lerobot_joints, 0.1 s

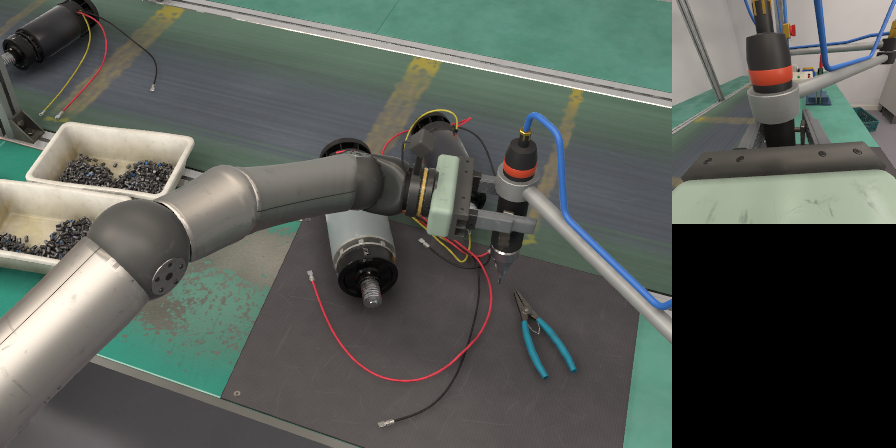R joints 22 66 5 52 74 -63 -60, 742 -451 233, 20 -98 -7, -98 -20 0, 52. Torso joints 469. Base. Camera -70 -536 975, 66 28 -70, 38 -93 -2
{"j1.pos": 21.7, "j2.pos": 66.5, "j3.pos": 4.9, "j4.pos": 52.2, "j5.pos": 73.8, "j6.pos": -62.9, "j7.pos": -59.7, "grip.pos": 47, "t1.pos": 469.4, "forward.pos": 0.0, "left.pos": 0.0, "turn_left.pos": 0.0}

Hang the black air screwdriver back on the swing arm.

{"j1.pos": 21.6, "j2.pos": 66.6, "j3.pos": 5.0, "j4.pos": 52.2, "j5.pos": 73.9, "j6.pos": -62.9, "j7.pos": -59.6, "grip.pos": 46, "t1.pos": 469.3, "forward.pos": -0.1, "left.pos": 0.0, "turn_left.pos": 0.0}
